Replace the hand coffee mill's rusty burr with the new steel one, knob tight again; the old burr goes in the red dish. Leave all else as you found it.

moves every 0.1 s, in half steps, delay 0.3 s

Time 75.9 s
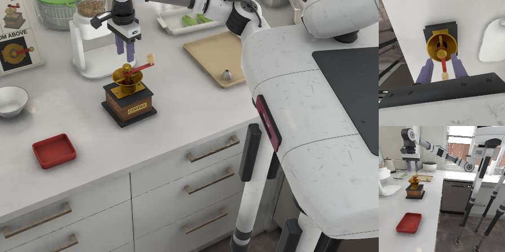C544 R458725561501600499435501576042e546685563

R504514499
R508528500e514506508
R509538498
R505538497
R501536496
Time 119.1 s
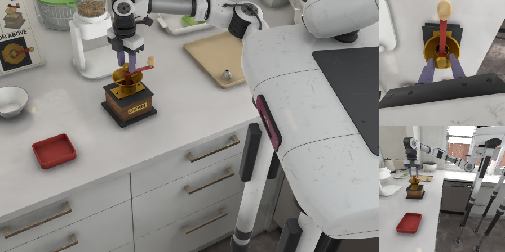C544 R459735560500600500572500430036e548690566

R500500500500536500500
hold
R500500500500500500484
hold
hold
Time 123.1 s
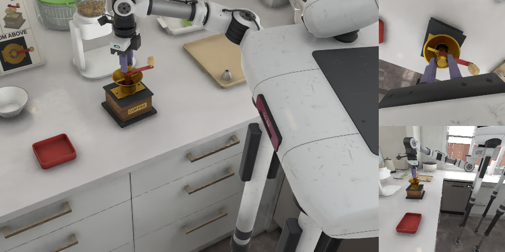C544 R459735560500600500534500594027e546696567

R500502500
hold
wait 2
R500500500500510500500
R500498500500546500500
R500498500500582500500e502492499
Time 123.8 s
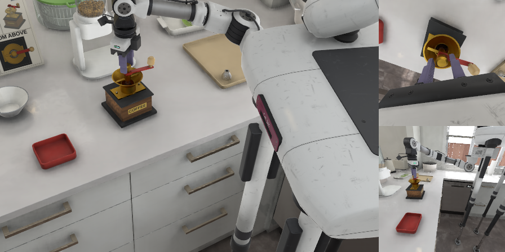C544 R459735560500600500534500594036e547697567

R500500500500602500500
R499500502500606500500e502490499
R500500500500606500500
R500500500500606500500e505484497
R501500498500606500500
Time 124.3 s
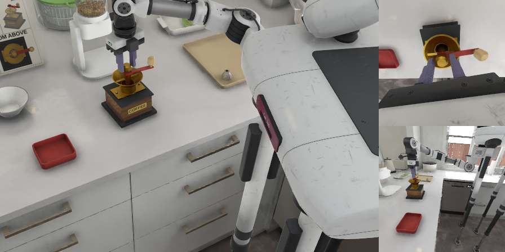C544 R459735560500600500579500561036e547696567

R502498501500606500500
R500500500500604500500e502488499
R500500500500606500500
R498500499500606500500e501484496
R500500500500606500500
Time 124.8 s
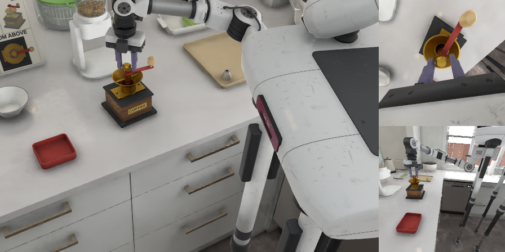C544 R459735560500600500596500472036e547693566

R500500500500606500500e503484497
R502500501500596500500
R500500500500560500500
hold
hold
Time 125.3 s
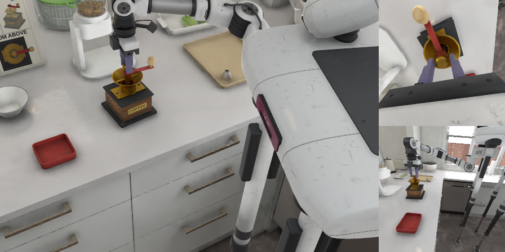C544 R459735560500600500535500406036e548690566

R500500500500500500484
hold
hold
hold
hold
hold
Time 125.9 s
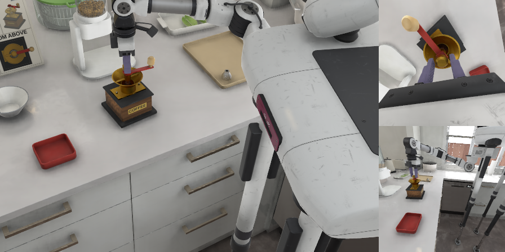C544 R459735560500600500518500402029e548689565

R500500500500490500500
R500500500500454500490e500502500
R501500498500418500500
R501500498500398500500e499510502
R500500500500394500500
R500500500500394500500
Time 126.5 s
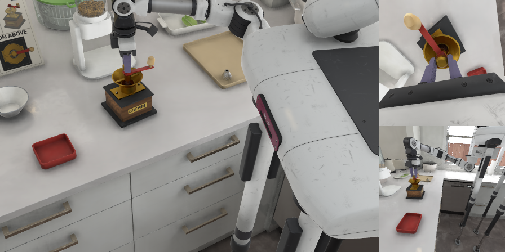C544 R459735560500600500530500405027e548689566

R499500502500394500500e495512503
R499500502500394500500
R499500502500394500500e498508501
R500502500500394500500
R500500500500394500500e498508501
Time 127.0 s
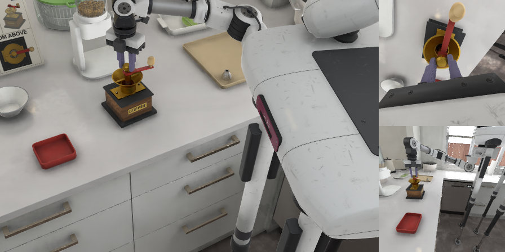C544 R459735560500600500594500466027e547693566

R500500500500396500500
R500500500500396500500e498510501
R500500500500394500500
R500500500500402500500e500504500
R500500500500440500500
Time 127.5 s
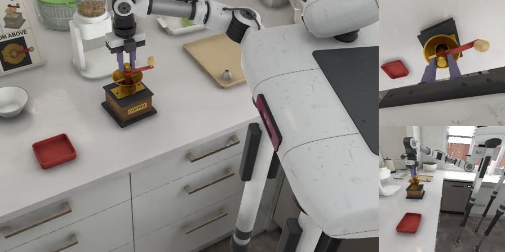C544 R459735560500600500583500555027e547695567

R500500500500478500500
hold
hold
hold
R499496502
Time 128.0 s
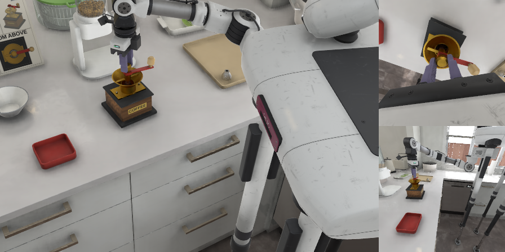C544 R459735560500600500534500594027e547697567

R499492502
R499488502
R500488500
hold
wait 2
R499480496
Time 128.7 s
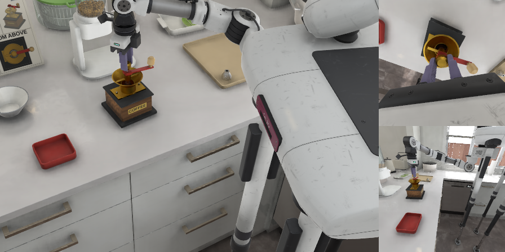C544 R459733561500600500534500594027e546696566

R498464487500502500500
R491470458500520500500
R488496428500540500500e484486489
R485524410500550500500
R485544410500552500500
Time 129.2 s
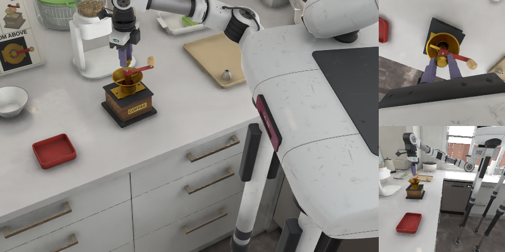C544 R458728559500600500536500593027e546694566

R482562411500554500500
R482572418500554500500e472522490
R484580425500554500500e474526490
R490584433500552500500e479532494
R491588437499552502500e474534490
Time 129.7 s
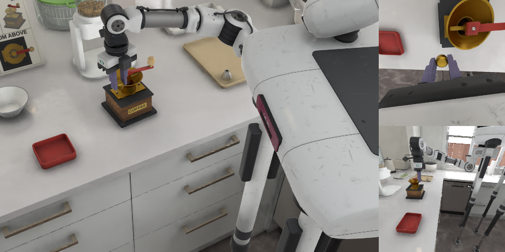C544 R454738537500600501573499569027e540695563

R491592439499550502500e476540491
R492594443498548499500e474542488
R494590450498544499500e476544489
R497576468500528500500e482538491
R500554485e491526495
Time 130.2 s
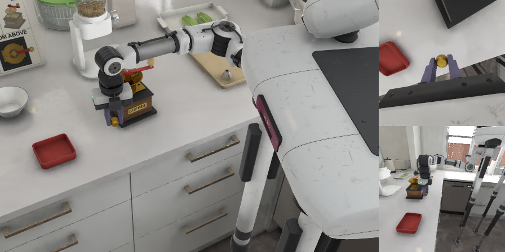C544 R452760520500600501595500530027e533703561

R501530498e500510500
Re500500500
hold
hold
R500504500
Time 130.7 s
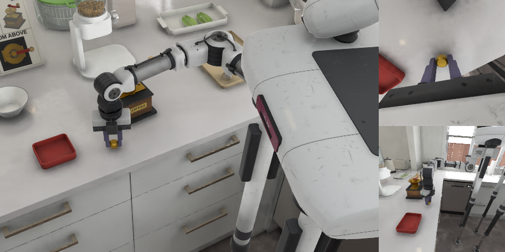C544 R451775514500600500599500514027e529711559

R500510500
R500514500
R501512498
R501508498
hold
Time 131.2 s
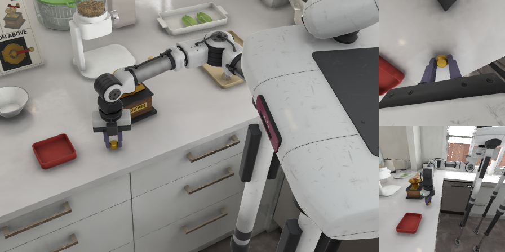C544 R451776514500600500599500514027e529711559

hold
R500500500
hold
hold
hold
R500500500500500500515
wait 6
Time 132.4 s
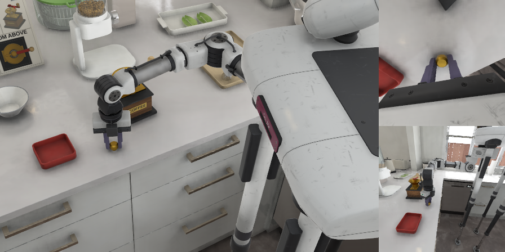C544 R451777514500600500599500514030e529712559

hold
R500484500
R500462500500502500496
R504436509500510500500
R507420525500522500500e518460509
R507414542500536500500e526450512
R506414552500548500500e524450509
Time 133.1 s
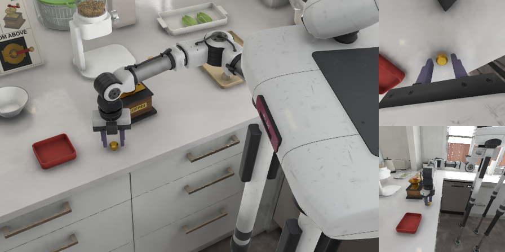C544 R451772514500600500599500513042e530709559

R506412558500552500500e523452507
R508410559500552500500e527456508
R509412561500552500500e526454505
R511418568500552500500e526454503
R516434582501552498500e531464507
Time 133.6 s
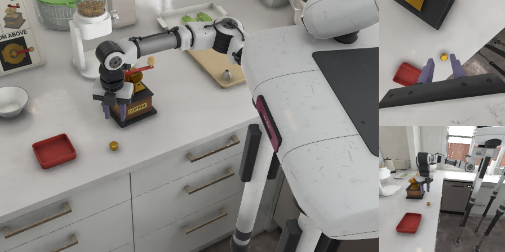C544 R453752524500600500598500481038e535699561

R519454593500552500500e535474510
R516474601500550500500
R513488598500548500500
R511496576500538500500
R508504552500526500500
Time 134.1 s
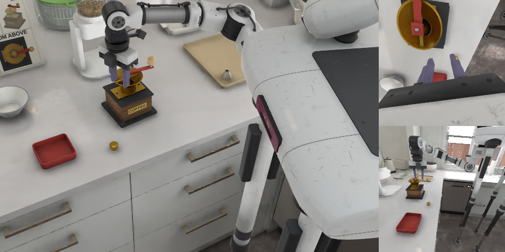C544 R456734543500600500579500439038e543690563

R505504524500512500500
R502502509
hold
hold
R501514498493500510500e523510513
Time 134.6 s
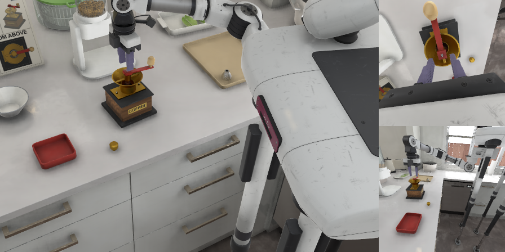C544 R458732561500600499558499419038e547690565

R501528496486498521500e545528526
R501536498487498517500
R497534497
R497520497499500502500
R499508498
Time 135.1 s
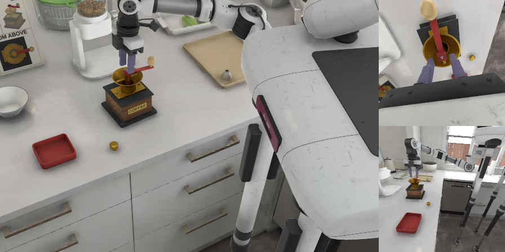C544 R459736560491599494559500419038e551692568

hold
hold
R500500500500500500462
hold
hold
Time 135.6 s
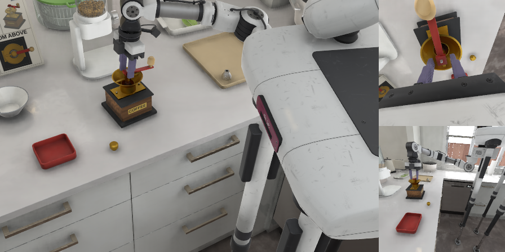C544 R458740560490599493559500419038e553696569

hold
hold
hold
hold
hold
R500500500504500495500
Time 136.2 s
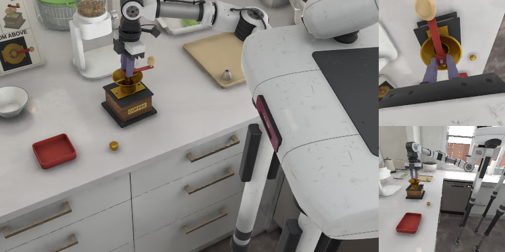C544 R458740560490599493559500419021e553696569

R501500502511500482500
R501496502514500479500
R501492502
R502488501503500497500
R502488501
R500490500
hold
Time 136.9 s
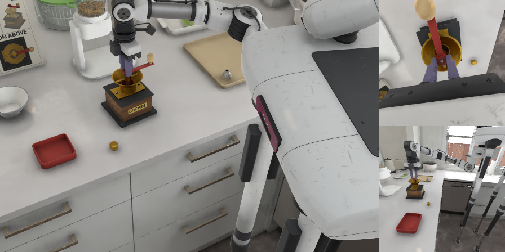C544 R458739560500600500559500419021e548693566

hold
hold
R502478501e501484496
R511460499e507474496
R539456486e534472506
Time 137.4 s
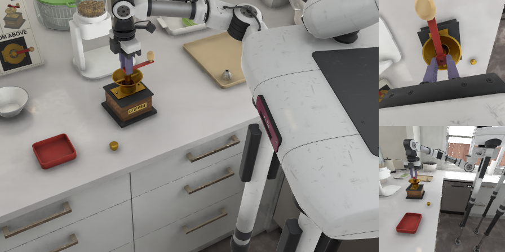C544 R458737560500600500559500419021e547692566

R571470471e564480517
R592490462e585488523
R602508457e589500524
R603518455e590504520
R601524454e587506515
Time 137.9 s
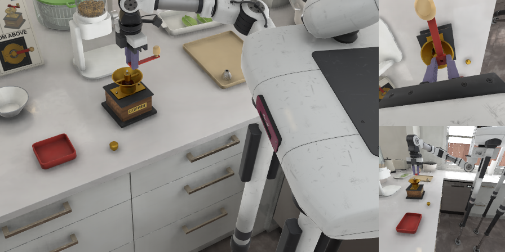C544 R465730558500600500559500419021e554687567

R594534457e580510511
R586544461e570520510
R567568470e557530510
R549590481e543540510
R532606491e528550510
